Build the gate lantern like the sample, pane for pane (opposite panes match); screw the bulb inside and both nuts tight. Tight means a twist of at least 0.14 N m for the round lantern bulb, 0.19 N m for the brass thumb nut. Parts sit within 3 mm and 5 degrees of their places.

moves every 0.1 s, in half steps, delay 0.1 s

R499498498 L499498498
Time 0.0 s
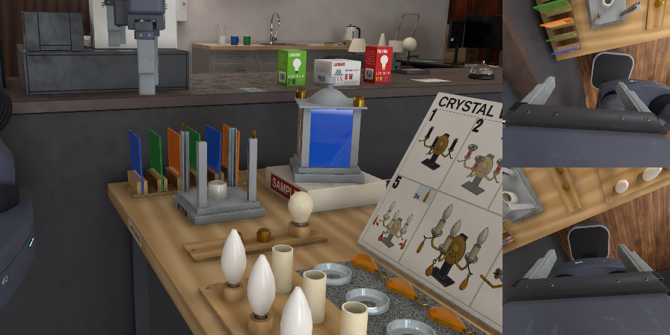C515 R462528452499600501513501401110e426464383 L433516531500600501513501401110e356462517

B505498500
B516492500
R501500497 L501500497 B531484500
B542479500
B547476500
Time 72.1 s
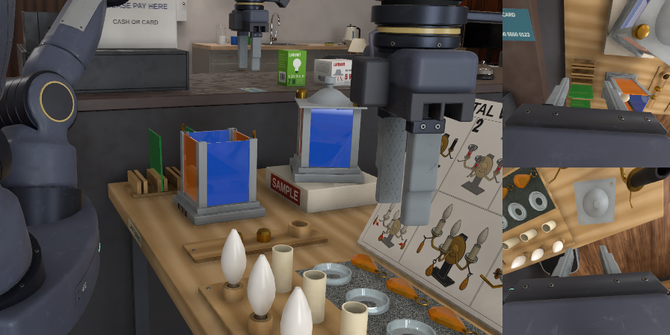C515 R530541357499600500513500401046e452470356 L498530577500600501540501409060e426482547

B505510500
B505510500
B505510500
B504510500
B504509500
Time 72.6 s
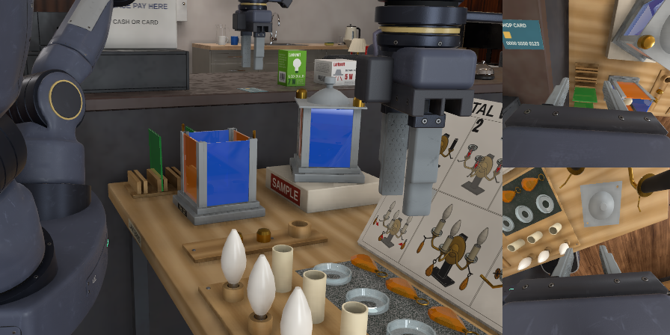C515 R532540363499600500513500401046e454470362 L500530582500600501540501409060e428482552

B504508500
B504507500
B503507500
B503506500
B502505500
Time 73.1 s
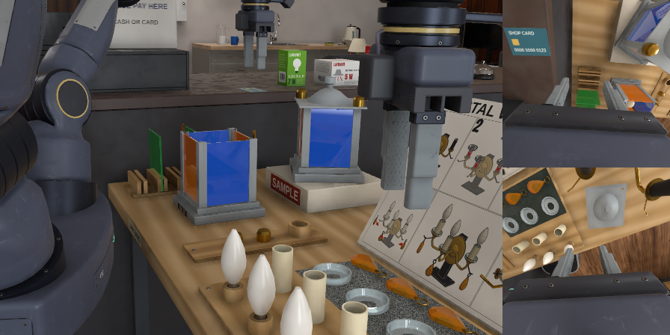C515 R534540367499600500513500401046e456470367 L501530587500600501540501409060e430482557

B502503500
B501502500
hold
hold
hold
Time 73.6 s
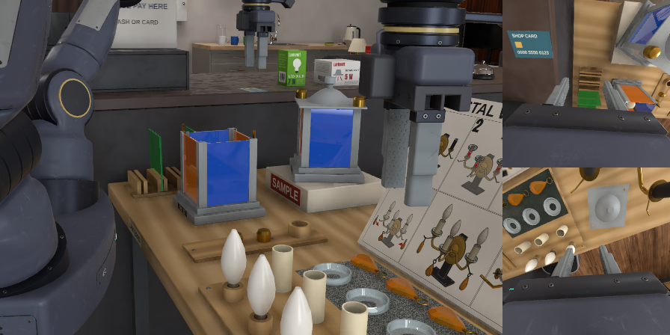C515 R534540369499600500513500401046e456470368 L501530588500600501540501409060e430482558

hold
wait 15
R505520487498506494500
R514542474499514488500
R522568461498522482500
R528584452499528477500
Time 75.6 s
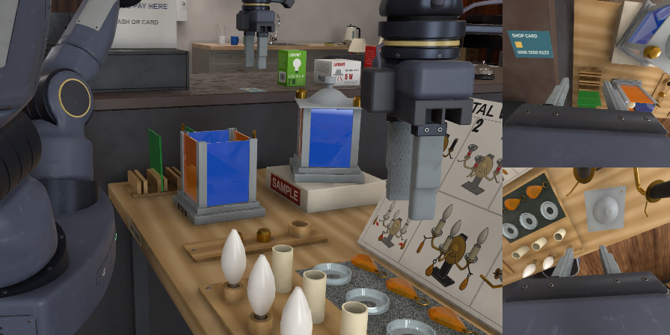C515 R535545366503600500508499400046e456470367 L501530588500600501540501409060e430482558

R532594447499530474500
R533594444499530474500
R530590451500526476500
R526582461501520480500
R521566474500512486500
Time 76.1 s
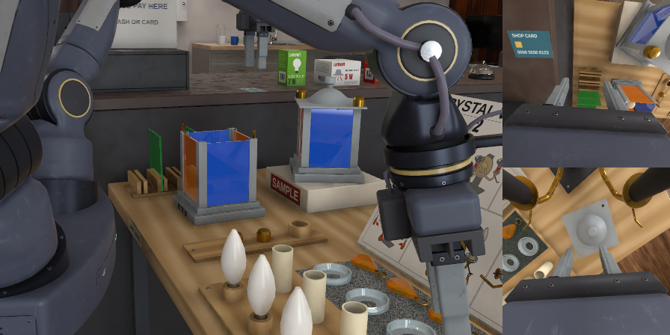C515 R544569353524597495482500402046e462475363 L501530588500600501540501409060e430482558

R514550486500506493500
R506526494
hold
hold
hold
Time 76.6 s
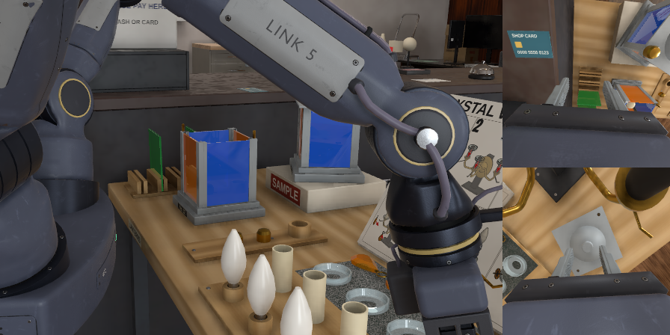C515 R547578350528596494478501402046e465478361 L501530588500600501540501409060e430482558

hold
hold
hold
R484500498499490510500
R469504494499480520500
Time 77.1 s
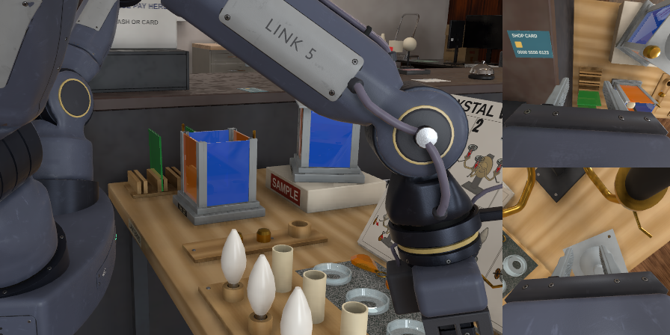C515 R547578350528596494478500402046e465478361 L501530588500600501540501409060e430482558

R452506489501470531500
R444506485502466535500
R449504489504468531500
R461504492504476524500
R479500495502486513500
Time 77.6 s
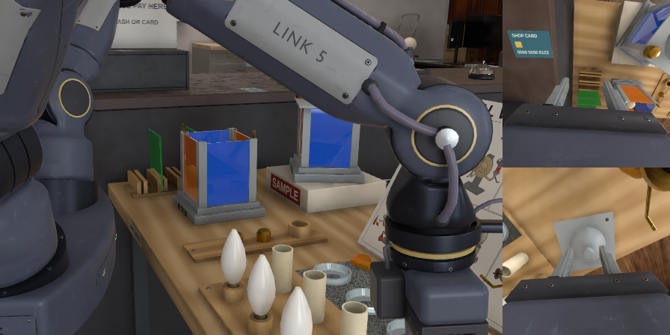C515 R535580347504600500504500400046e466481358 L501530587500600501540501409060e430482558

R491500497
hold
hold
R500518500
R499536498
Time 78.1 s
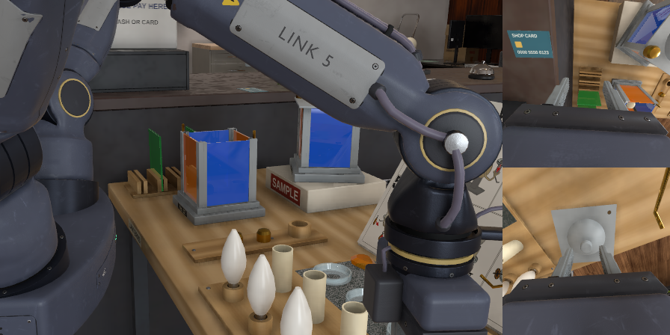C515 R534581347500600500508500400046e467482358 L501530588500600501540501409060e430482558

R497544499
R497536499
R498522501
R497510499
hold
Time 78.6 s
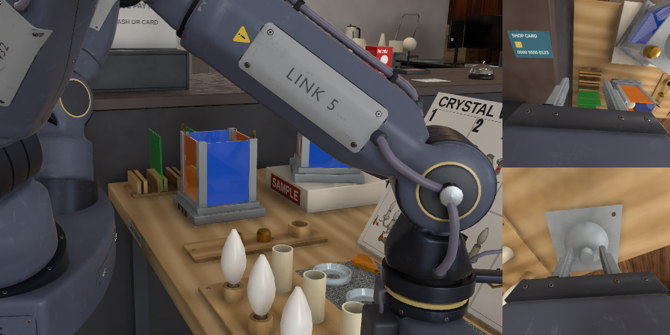C515 R534589347499600500508501400046e470485357 L501530587500600501540501409060e430482558

R497498499502500499460
R500498500502500499460
R500498500500500500460
R498498501500500500460
R497498499500500500471
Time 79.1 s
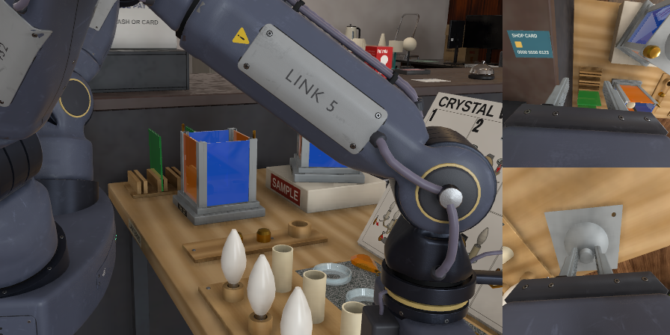C515 R534589347500600501508501400024e470485357 L501530588500600501540501409060e430482558

hold
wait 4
R486472504
R474444508
R463412513
R456396520
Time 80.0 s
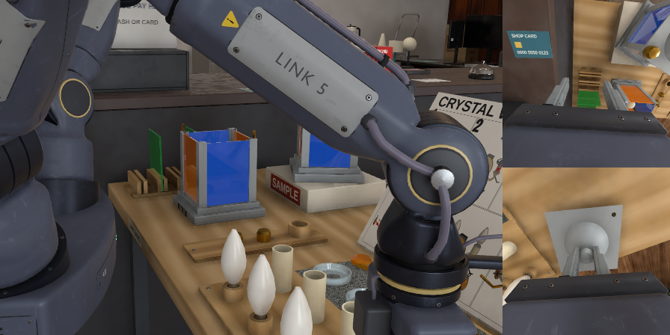C515 R531584348500600501508501400023e466481358 L502530587500600501540501409060e430482558

R451390531
R451396545
R458420570500496500500
R462442591500494500500
R467462609500494500500
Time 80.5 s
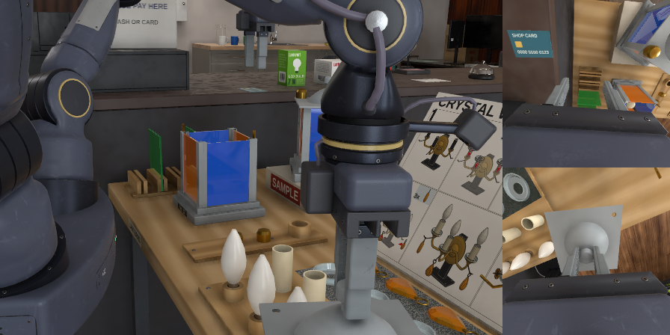C515 R520560358500600501509501400023e449468364 L501530588500600501540501409060e430482558

R470474614500494500500
R471482618501494502500
R470482617501492502500
R472484615500492500500
R472484615500494500500
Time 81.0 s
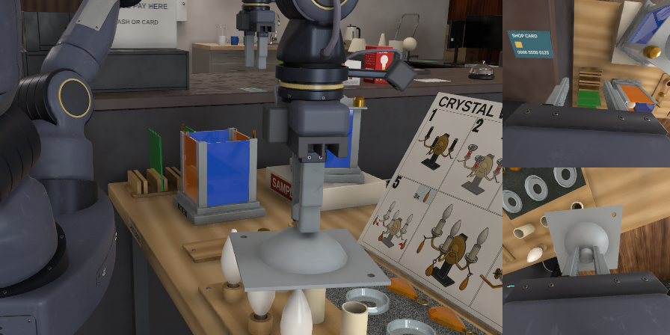C515 R512553390499600500515500401023e442463370 L501530588500600501540501409060e430482558

R470484617502494499500e518502509
R470484614503492501500e524504510
R472484613501492502500
R474482616500494500500
R473482617502494499500
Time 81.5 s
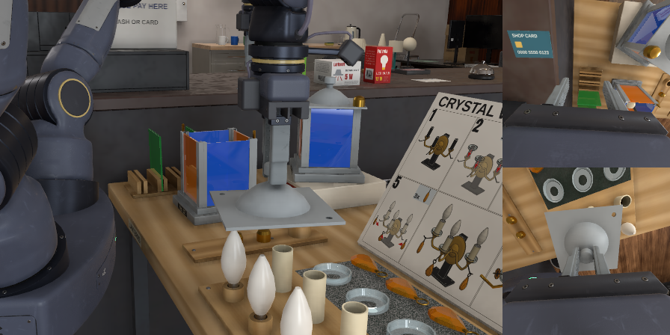C515 R506550416499600500521500402023e447464373 L501530588500600501540501409060e430482558

R470484614502494499500
R470482614500492500500
R472482615500492500500
R473482614503494501500
R473484614503494501500
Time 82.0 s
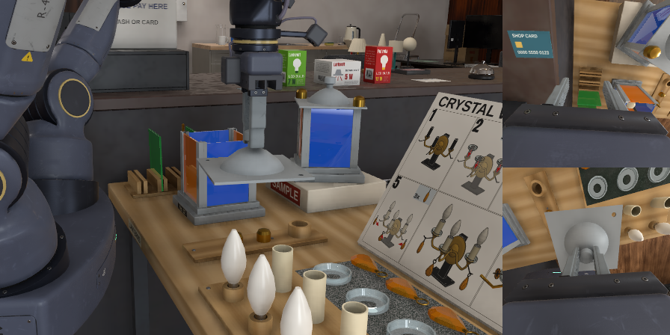C515 R500546447499600500527500404023e458465385 L501530588500600501540501409060e430482558

R471482618502492499500
R469484619500492500500
R470484617500494500500
R472484615502494499500e526526593
R472484613502494499500
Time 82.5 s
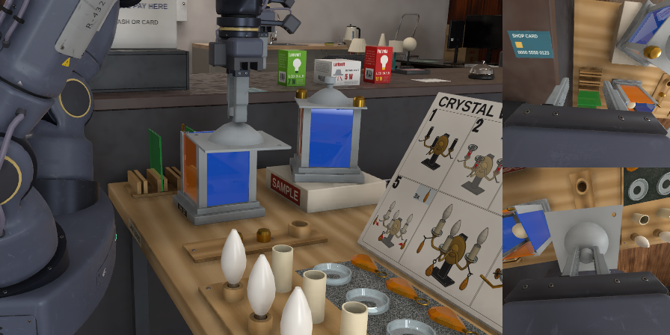C515 R493542477499600500532500405023e468469406 L501531588500600501540501409060e430482558

R472484613503494501500
R472484615502492499500
R472486615502492499500
R473490610500494500500
R476496593500496500500
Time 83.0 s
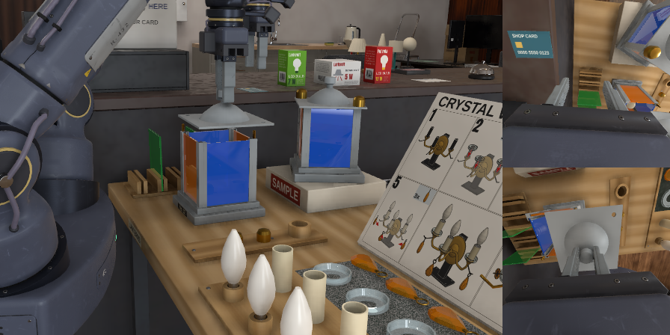C515 R487539508499600500538500408023e469477432 L501531588500600501540501409060e430482558

R484514562502496499500
R491530530
R497524507
hold
R498498497
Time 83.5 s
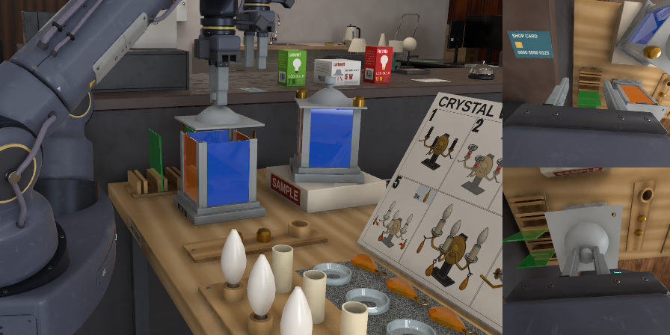C515 R484544522499600500540500409023e467485446 L501531588500600501540501409060e430482558

hold
hold
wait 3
R498494497
hold
hold
